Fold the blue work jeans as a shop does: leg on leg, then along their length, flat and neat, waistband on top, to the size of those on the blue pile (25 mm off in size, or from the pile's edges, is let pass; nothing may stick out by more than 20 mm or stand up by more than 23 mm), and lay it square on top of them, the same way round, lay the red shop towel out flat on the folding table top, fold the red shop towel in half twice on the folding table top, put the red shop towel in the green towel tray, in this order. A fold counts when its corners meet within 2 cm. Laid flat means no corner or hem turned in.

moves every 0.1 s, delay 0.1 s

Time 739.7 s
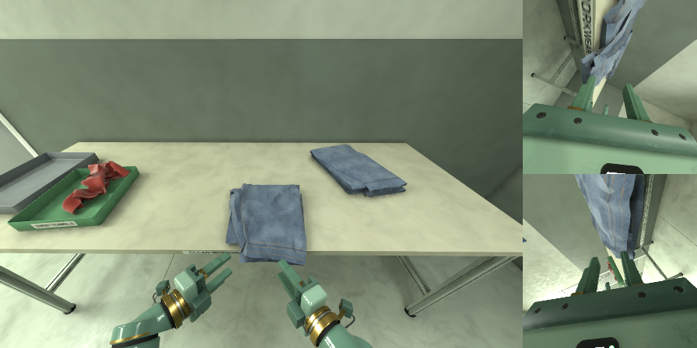C536 R514621306452522585501597476035e605608226 L481617309565519573501403524046e395603216 E500537

R495508503505500500500 L498504498502502499500
R494507503505500500500 L498504498502502500500
R494507503505500500500 L498503499501502500500
R495507503505501500500 L498503499501502500500
R496507504505501500500 L497503499502502500500
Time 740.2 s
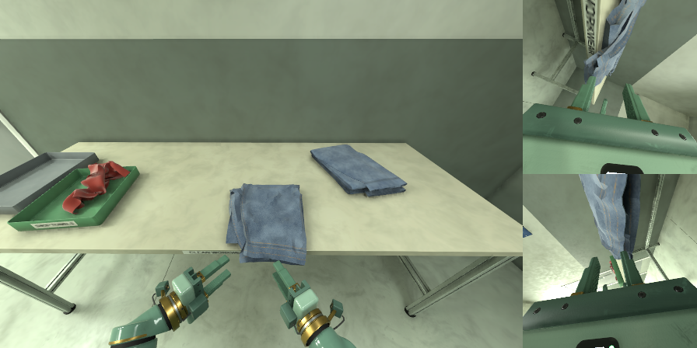C536 R511625307452513587501599485035e600611224 L480619308568516571501402521046e393601216 E500537

R496507504505500500500 L498503499502502499500
R496507504504500500500 L498504499502502499500
R495507505504500500500 L499503499
R495507506504500500500 L498503499502501500500
R495507506504500500500 L498503499502502500500
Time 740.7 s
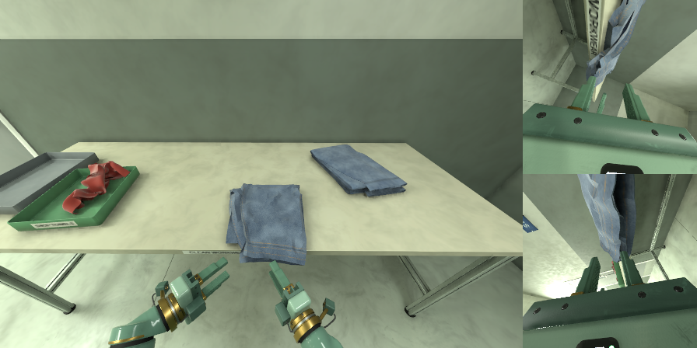C536 R509629310453506588500600493035e595613224 L478621307570513570500402518046e392601216 E500537

R495506506504500500500 L498503499502502500500
R495504507504500500500 L498503499501502500500
R495502508503500500500 L498503499501502499500
R495501509502500500500 L499503499502502499500
R496500509 L499504499502502500500
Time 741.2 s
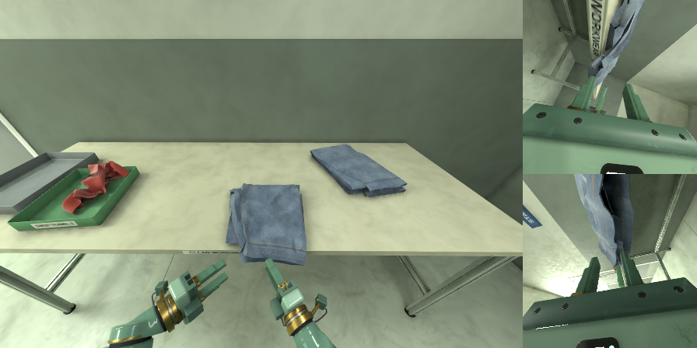C536 R506631314453501588500600500035e591615228 L477622307573510567500401515046e391600217 E500537

R496499509 L498504498502502500500
R497500509 L498503498
R498500505
hold
hold
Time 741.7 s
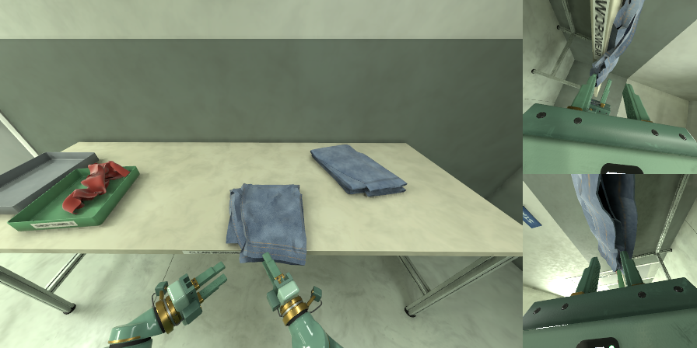C536 R504631318453500588500600500035e589616230 L477624306574509566500401513046e390599217 E500537

R500499500
hold
R500500501
R499502502
R498502504
R497501505
R498501505
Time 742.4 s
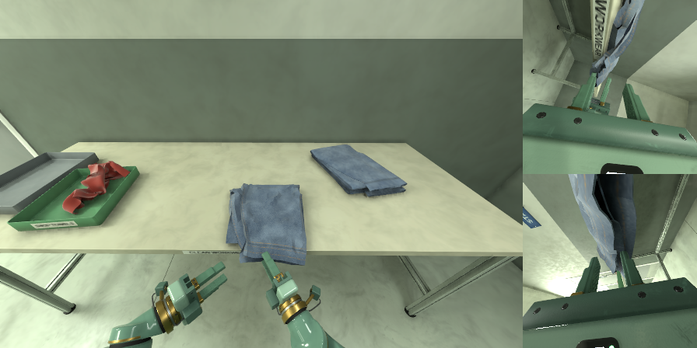C536 R504632319453500588500600500035e588616231 L477624306574509566500401513046e390599217 E500537

R498501505
R498501505
R498501505
R499501504
R499500504
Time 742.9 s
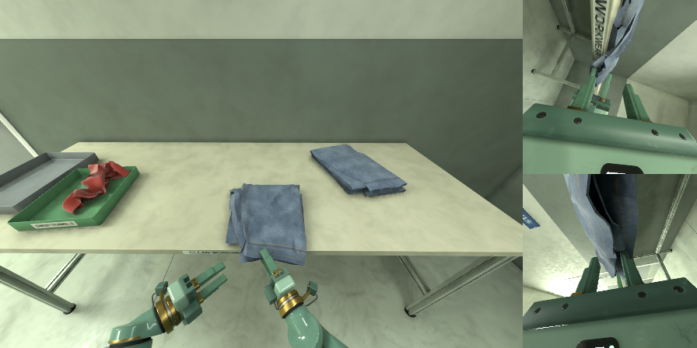C536 R503632322453500588500600500035e586616233 L477624306574509566500401513046e390599217 E500537

R499500503
hold
R499500500
hold
hold
R500497501
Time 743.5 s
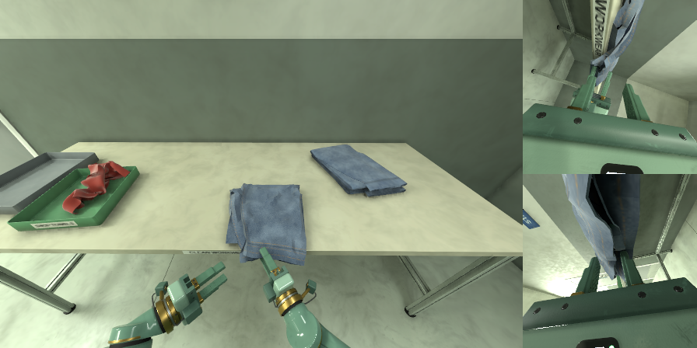C536 R502632323453501588500600500035e586616234 L477624306574509566500401513046e390599217 E500537

R500494501
R500493501
R500493501
R500493502
R500493502
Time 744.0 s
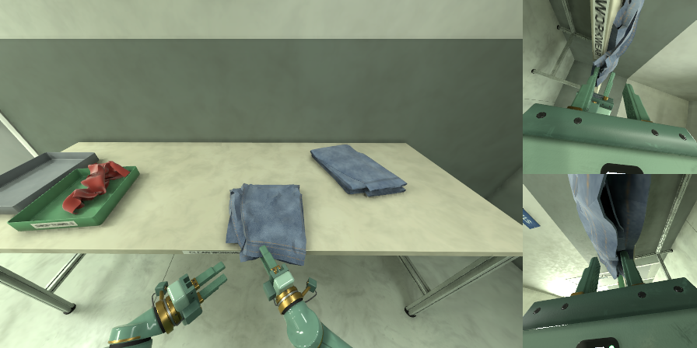C536 R502630323453501588500600499035e586616234 L477624306574509566500401513046e390599217 E500537

R499492502
R499491502501500500503
R499492503
R500493504500500500494
R499493506
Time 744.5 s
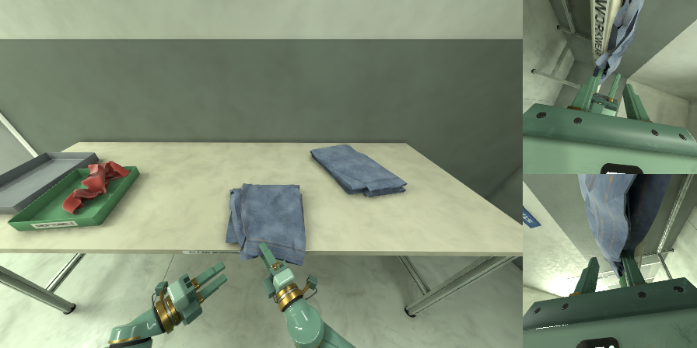C536 R502626323452501588500600499039e586616234 L477624306574509566500401513046e390599218 E500537

R498495507
R498497504
hold
hold
hold
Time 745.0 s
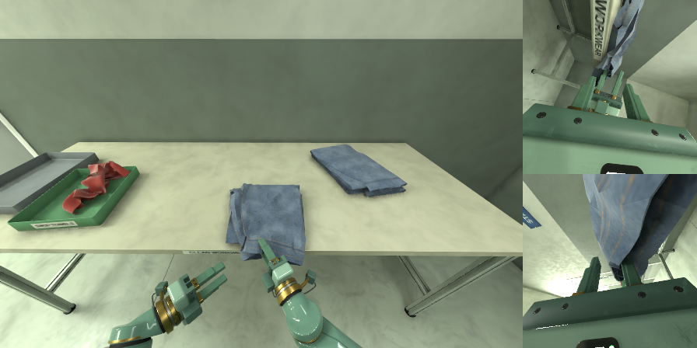C536 R501625326452501588500600499033e585616235 L477624306574509566500401513046e390599217 E500537

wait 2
R500501500500500500489
R500502499500500500479
R500503499
R500504500500500500495
R500504500
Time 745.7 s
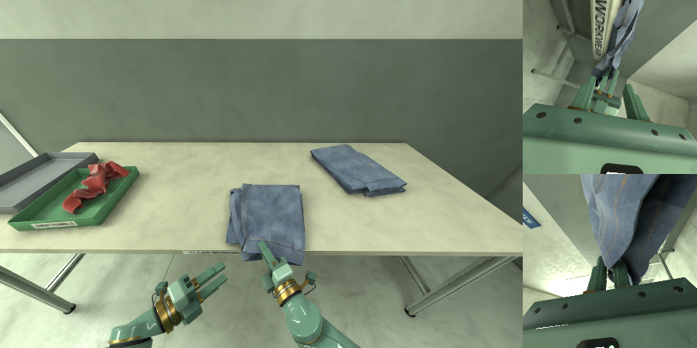C536 R501626325452501588500600499007e585617235 L477624306574509566500401513046e390599217 E500537

R500503500
hold
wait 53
R501499500
hold
hold
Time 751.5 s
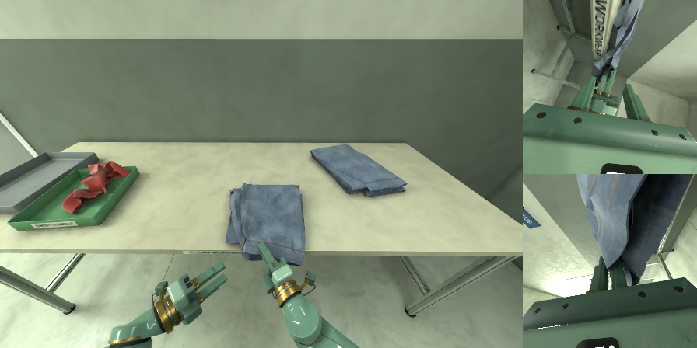C536 R501627326452501588500600499007e585617235 L477624306574509566500401513046e390599217 E500537

R500499499
R499496497499500500500
R499494496497500500500
R499494496497500500500
R499495496497500500500
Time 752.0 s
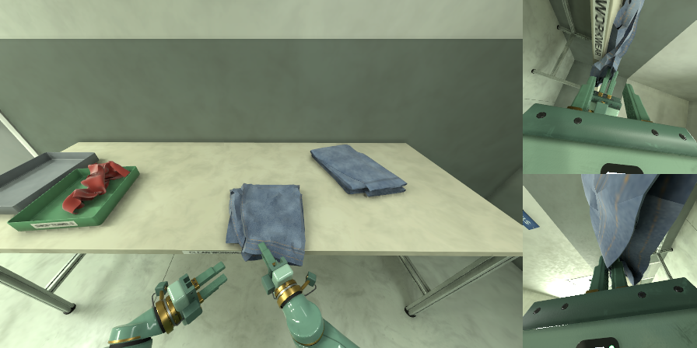C536 R501625324452503588501600496007e586616234 L477624306574509566500401513046e390599217 E500537

R499496495497500500500
R500496495497500500500
R500495495497500501500
R500495496
R499497498499500500500
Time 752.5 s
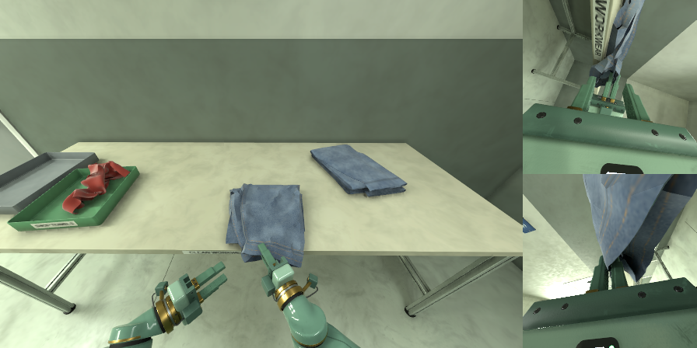C536 R501623322453508588500600491007e587616234 L477624306574509566500401513046e390599217 E500537

hold
hold
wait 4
R500499498
hold
R500500499
